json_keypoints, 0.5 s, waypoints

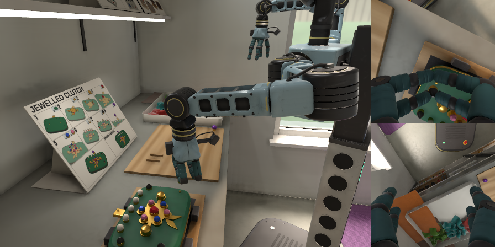R 364 -248 327, 0 0 -100, 0 100 0, 112, tips 19 -66 131, 19 66 131, -19 66 131, -19 -66 131. L 196 538 80, -3 -5 -100, -79 62 -1, 0, tips 19 6 108, 19 -6 108, -19 -11 110, -19 11 110. Base. Camera -167 1001 476, 58 -73 -36, -78 -62 0
{"right": {"points": [364.6, -247.9, 447.4, 364.5, -313.6, 327.3, 364.5, -181.9, 327.4], "thumb": [18.6, -65.8, 131.2], "index": [18.6, 65.7, 131.2], "middle": [-18.6, 65.7, 131.2], "ring": [-18.6, -65.7, 131.2]}, "left": {"points": [199.4, 544.5, 200.0, 187.8, 544.3, 80.2, 203.6, 532.0, 80.4], "thumb": [18.6, 6.4, 108.2], "index": [18.6, -6.2, 108.2], "middle": [-18.6, -10.9, 109.7], "ring": [-18.6, 10.7, 109.6]}, "base": [0.0, 0.0, 0.000]}

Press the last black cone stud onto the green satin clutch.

{"right": {"points": [364.8, -247.9, 447.1, 364.5, -313.6, 327.0, 364.5, -181.9, 327.2]}, "left": {"points": [196.5, 548.4, 180.3, 184.5, 548.7, 60.5, 200.5, 536.7, 60.5], "thumb": [18.6, 4.9, 107.5], "index": [18.6, -3.6, 106.5], "middle": [-18.6, -5.1, 106.8], "ring": [-18.6, 5.0, 106.4]}, "base": [-0.1, 0.1, 0.000]}
